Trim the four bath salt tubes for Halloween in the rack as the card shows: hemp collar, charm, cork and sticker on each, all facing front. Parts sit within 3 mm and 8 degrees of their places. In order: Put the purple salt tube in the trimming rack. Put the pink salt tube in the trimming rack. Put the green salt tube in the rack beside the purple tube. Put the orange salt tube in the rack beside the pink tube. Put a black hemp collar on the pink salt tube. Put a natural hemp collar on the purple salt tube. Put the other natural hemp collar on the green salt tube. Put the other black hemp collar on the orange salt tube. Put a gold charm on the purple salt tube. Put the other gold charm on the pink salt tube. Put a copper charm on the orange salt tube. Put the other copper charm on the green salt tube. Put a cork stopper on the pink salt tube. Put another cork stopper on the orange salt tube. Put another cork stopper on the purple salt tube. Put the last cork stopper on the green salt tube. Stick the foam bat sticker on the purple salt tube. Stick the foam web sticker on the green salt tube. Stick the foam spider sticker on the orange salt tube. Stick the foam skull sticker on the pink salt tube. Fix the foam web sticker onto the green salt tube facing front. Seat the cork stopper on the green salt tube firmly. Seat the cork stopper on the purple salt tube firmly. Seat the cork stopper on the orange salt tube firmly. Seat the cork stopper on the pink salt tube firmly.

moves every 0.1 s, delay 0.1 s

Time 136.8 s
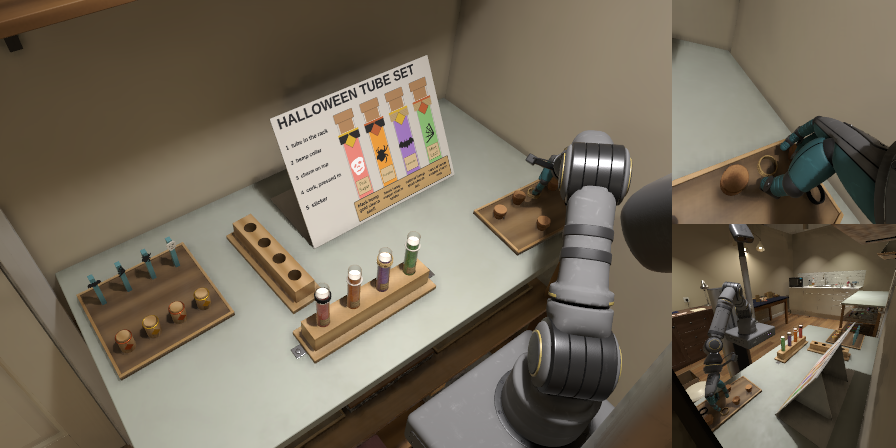C548 R626729488477596512548500588028t513511604i513567606m505536562e600640399

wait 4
R499500499
hold
hold
hold
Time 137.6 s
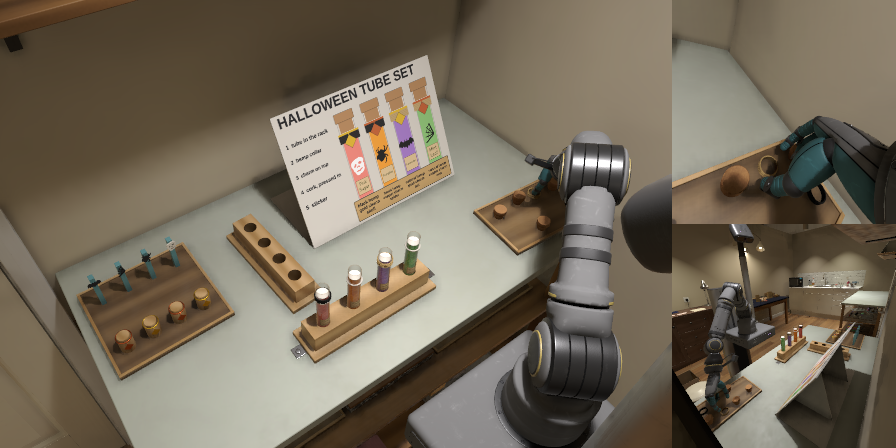C548 R626729488477596513548500588028t513511604i513567606m505536562e600640399

R500505503
R501510506
R501515507
R501517506
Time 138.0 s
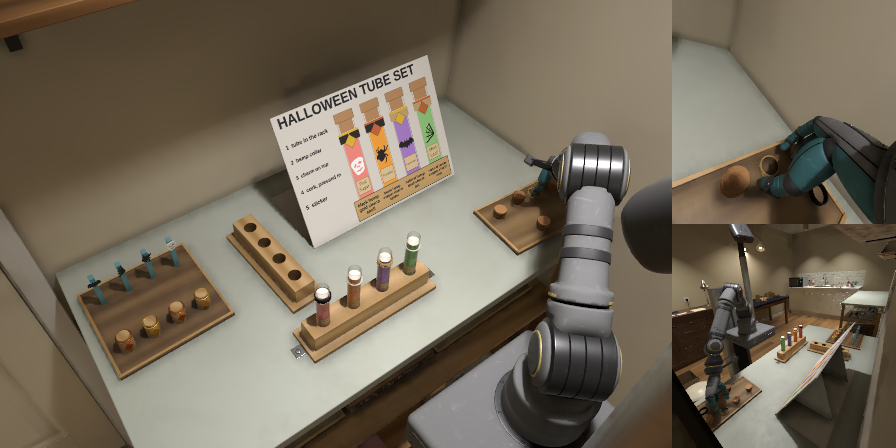C548 R626731489477596513548500588028t513511604i513567606m505536562e600641400

R500518503
R500517501
R499513500
hold
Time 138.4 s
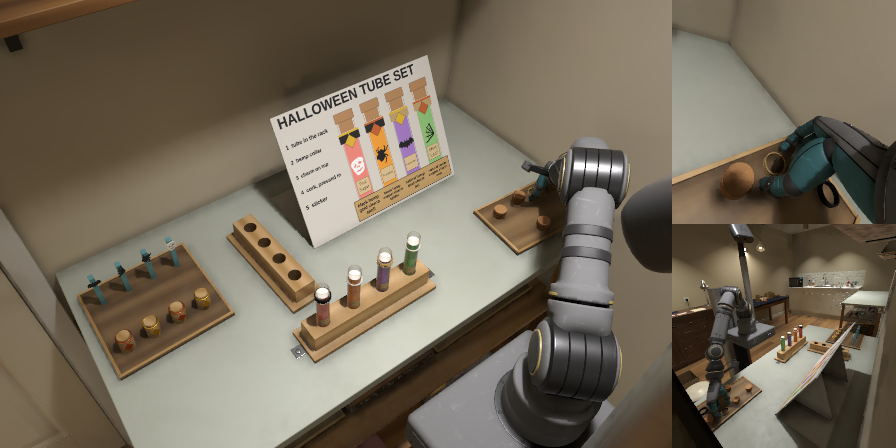C548 R626736490477596513548500588028t513511604i513567606m505536562e602645402

hold
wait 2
R500499501t500505500i500495500
hold
R500499502i500495500
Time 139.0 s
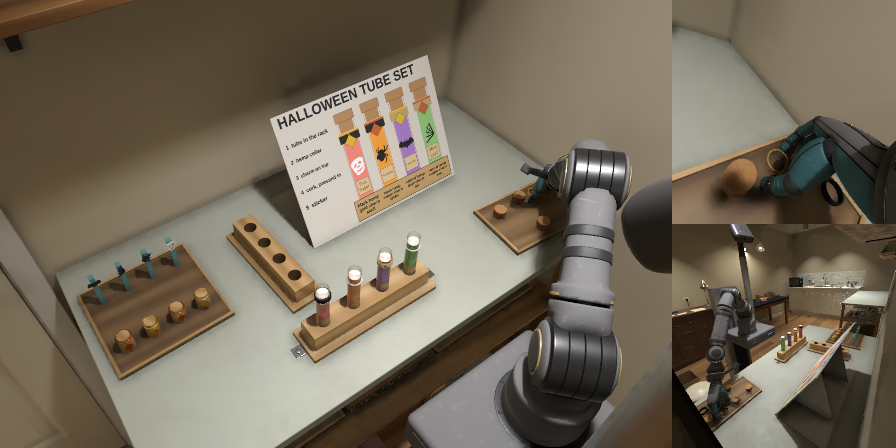C548 R626737490477596513548500588027t513512604i513567606m505536562e603645402

Rt500504500i500494500
Rt500504500i500494500
Rt500504500i500494500
Rt500504500i500494500
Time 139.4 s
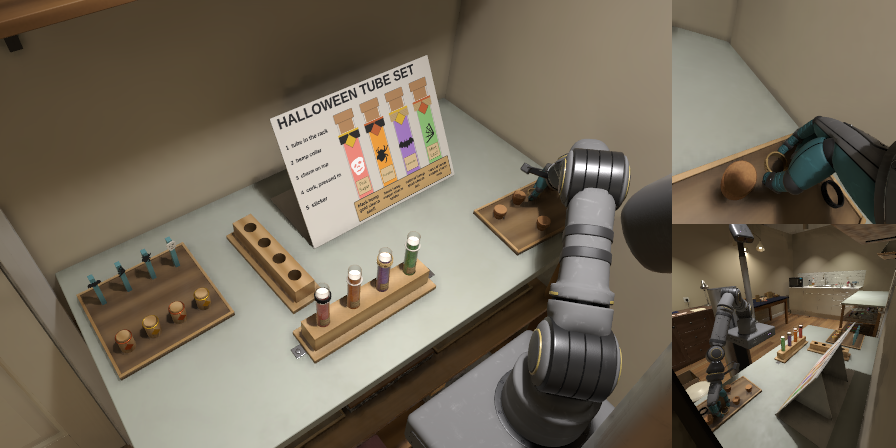C548 R626737490477596513548500588018t513517605i513559606m505536562e603646402

R500498500t500504499i500495498
R500490499t500510498i501489497m500500498
R499481498t501517495i502483494m500500497
R492473492500495500500t501518495
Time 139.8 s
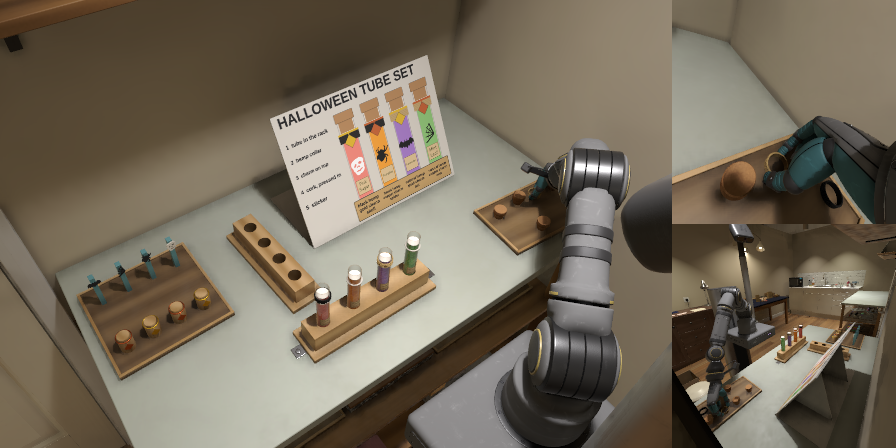C548 R626737490477596513548500588016t513518605i513557605m505536562e603645402

R482471484500490500500t502519495i503483494m500500497
R468470474499483500500m500500497
R457470466499479500500t501517496
R449470462499476500500i502483495m500500497
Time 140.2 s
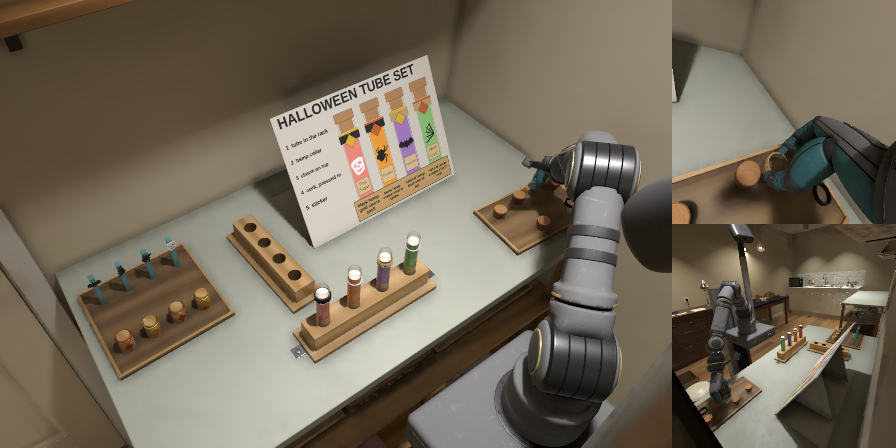C548 R621728486476596510539500592014t513519604i514556605m506536558e602638398

R445470460500474500500
R444470458500473500500
R445470457500473500500t502518495m500500498
R447472457499473500500
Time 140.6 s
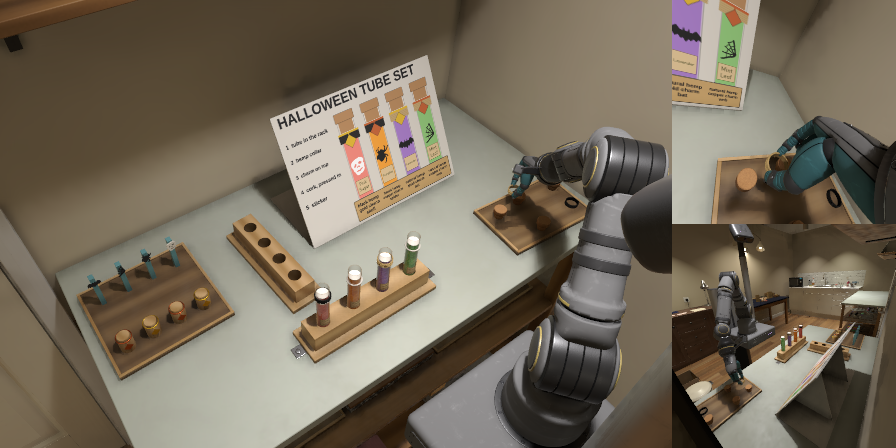C548 R607720475474597505518500598014t512519604i514556605m506536556e602628386

R447474459499473500500
R447475459499473500500m500501498
R447475458499473501500
R446475455499473501500
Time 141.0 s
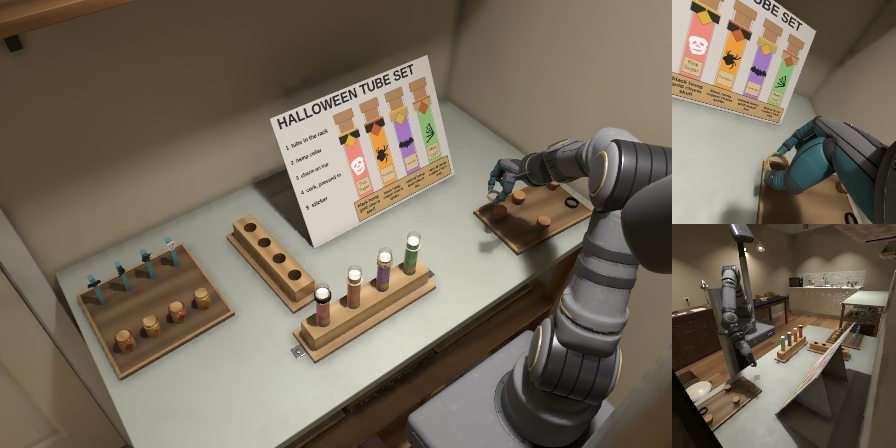C548 R589711461475597497487500599014t513520604i514556605m506537553e598620376

R445476453499473501500
R444476454499473500500
R443477456499473500500
R443479458499473500500
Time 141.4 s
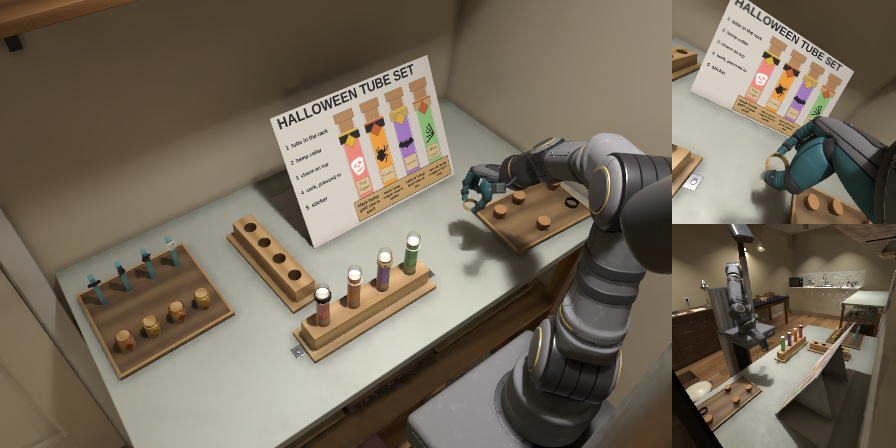C548 R573703447476597490460500592015t513520604i514556605m506538553e594616365

R443481459499473501500
R444485458499474501500
R446488458500475501500
R453494463500478500500
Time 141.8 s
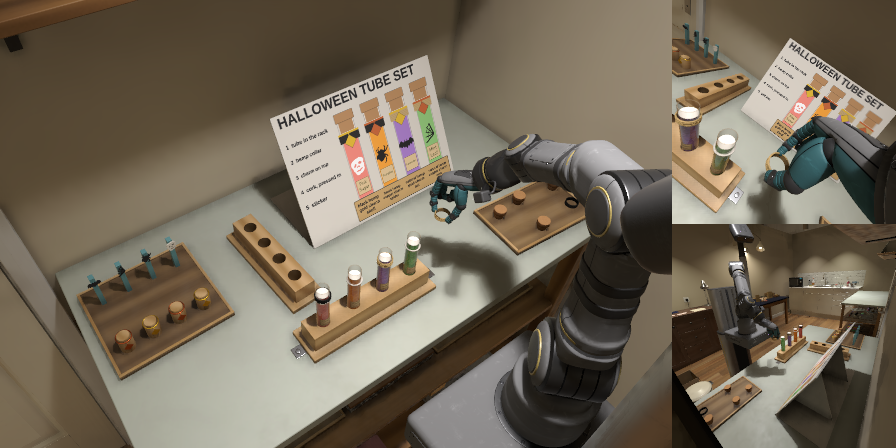C548 R556698434480597484437500578015t513520604i514556605m506538553e590614356

R463499470500483500500
R476502481499489500500
hold
hold
